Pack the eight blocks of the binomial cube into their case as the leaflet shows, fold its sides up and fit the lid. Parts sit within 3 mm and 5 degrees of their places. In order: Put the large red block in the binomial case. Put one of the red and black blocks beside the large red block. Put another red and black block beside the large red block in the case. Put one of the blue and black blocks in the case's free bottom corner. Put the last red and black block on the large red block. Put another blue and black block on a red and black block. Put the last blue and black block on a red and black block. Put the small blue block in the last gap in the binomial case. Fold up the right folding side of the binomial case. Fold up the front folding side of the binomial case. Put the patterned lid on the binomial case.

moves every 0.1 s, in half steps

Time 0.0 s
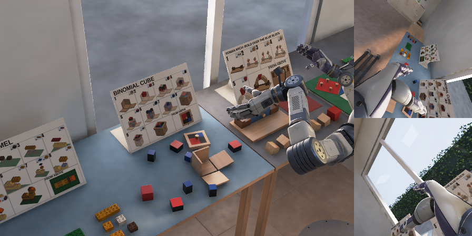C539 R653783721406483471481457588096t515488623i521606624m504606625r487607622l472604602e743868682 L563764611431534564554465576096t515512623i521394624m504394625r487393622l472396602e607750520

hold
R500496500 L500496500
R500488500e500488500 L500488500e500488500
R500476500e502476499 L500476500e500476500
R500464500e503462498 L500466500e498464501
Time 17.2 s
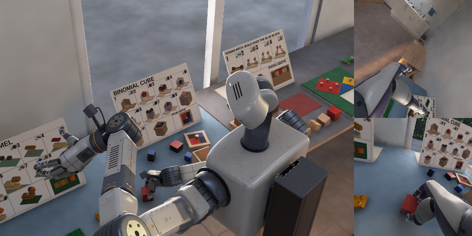C539 R477861582466594493479500598028t515515625i515572626m506543575r490540566l479539560e578816586 L421716487423534554543465583096t515512623i521394624m504394625r487393622l472396602e478703403

Rt501517497i502483495r500500497l501500497
Rt501518497i502482496m500500497
R500498500t502519497i503482496m500500497r500500497l501501497
R500488500500512500500m500500497r500500497
R502474499500524500500t501519497m500500497l500500498
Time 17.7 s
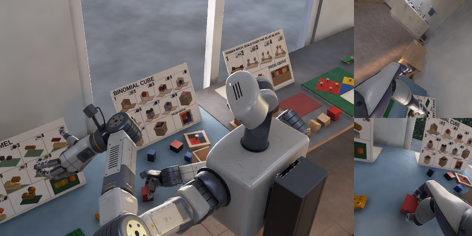C539 R477861582466594494482500598026t515515624i516570626m507543570r490540562l479540556e578817585 L421716487423534554543465583096t515512623i521394624m504394625r487393622l472396602e478703403

R503458498500530500500m500500497r500500497l500500498
R508444502502530499500
R519424507502530499500t502519497m500500497r500501497l500501498e479496497
R534406516500530500500e487494509
R554404524500530500500e500494514
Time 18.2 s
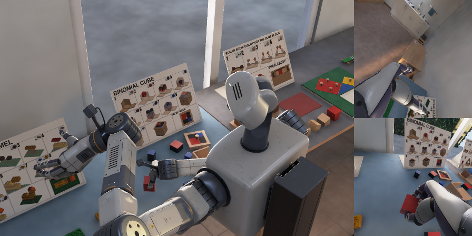C539 R480847583466594502506500600026t514516624i516570626m507543566r490540558l478540553e573817583 L421716487423534554543465583096t515512623i521394624m504394625r487393622l472396602e478703403

R570414530500530500500m500501498r500501498l500501498e515502504
R580432534500528500500e534536439
R590448541499530498500e542558379
R600468546501532497500m500501499r499501499e544552375
R605480550503532498500e545532408
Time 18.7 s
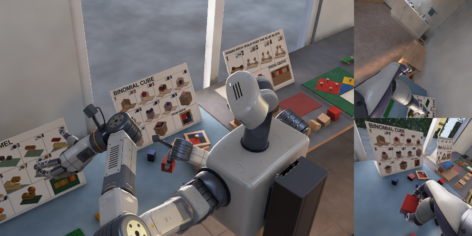C539 R502828593467594511534501594027t514516624i516570626m507544563r490542556l478541551e581825566 L421716487423534554543465583096t515512623i521394624m504394625r487393622l472396602e478703403

R605492553502530499500e550520441
R602502557502530499500e553512465
R601514558502530499500
R596524559502530499500
R592536559502530499500
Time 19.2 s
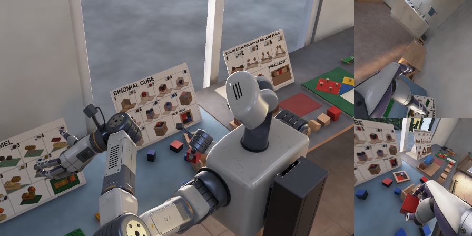C539 R528829607472594519557501582027t514516624i516570626m507545563r490542556l478541551e595828557 L421716487423534554543465583096t515512623i521394624m504394625r487393622l472396602e478703403

R582548559502530499500e554500495
R571562561501530497500e546500496
R557572561499530498500t503519497r500501500e528500496
R534574552500530500500e504500492
R515570541502530499500e482502495
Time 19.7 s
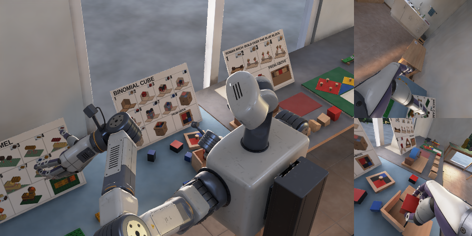C539 R545845623478594526577500564027t515516625i516570626m507545563r490543556l478541551e604828556 L421716487423534554543465583096t515512623i521394624m504394625r487393622l472396602e478703403

R499556527502530499500e463502498
R492538517500528500500
R489526509500522500500
R493516507500512500500
R495508503
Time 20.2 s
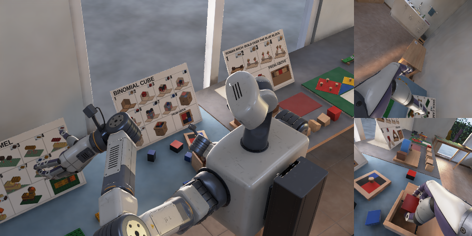C539 R544855628484594530588500547027t515516625i516570626m507545563r490543556l478541551e596828555 L421716487423534554543465583096t515512623i521394624m504394625r487393622l472396602e478703403

hold
hold
hold
R498506501502500499500
R496512505
R494514506
